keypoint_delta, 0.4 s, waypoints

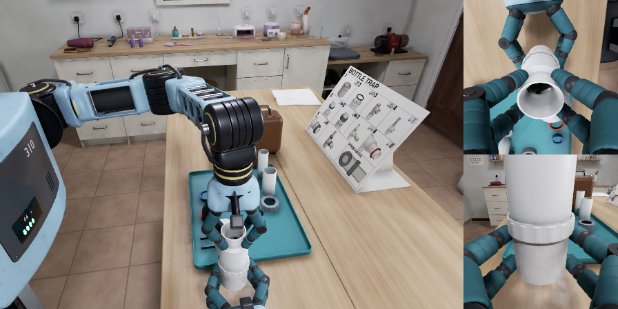R 1 517 356, -16 0 99, 99 0 16, 47, tips 19 -32 130, 19 32 130, -19 32 130, -19 -31 131. L 1 409 360, 0 100 0, -100 0 -5, 21, tips 20 18 130, 19 -20 130, -19 -20 130, -19 20 130. Base. Camera 608, 0 55 83, 100 1 0

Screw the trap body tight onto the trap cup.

R501500501513500501483500497t501521495i498466488m498466487r498534486 L500499500514499506485499494t498480492i501534482m501534482r501467482 B500500500
